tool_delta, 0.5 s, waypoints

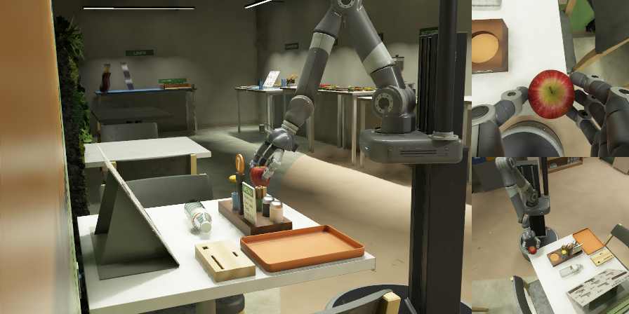R 85 391 1777, -53 84 -11, -21 0 98, 68, tips 0 -45 176, 30 38 178, 0 46 178, -30 36 177. Base. Camera 1214, -1 18 98, 100 3 0

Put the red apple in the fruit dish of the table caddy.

R566350524509500487486t500514498i500495499m500486498r500498500 B500500500
